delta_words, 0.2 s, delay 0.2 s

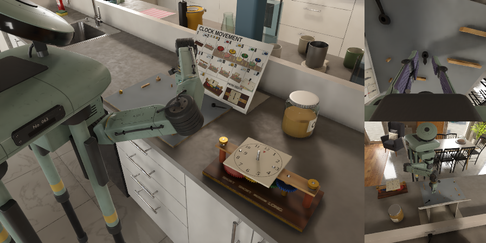R -9 664 1026, 0 100 0, -57 0 -82, 32. Base. Camera 719, -3 60 80, 100 5 0

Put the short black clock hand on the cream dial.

R right 1 down 14 near 1 tipaway 0
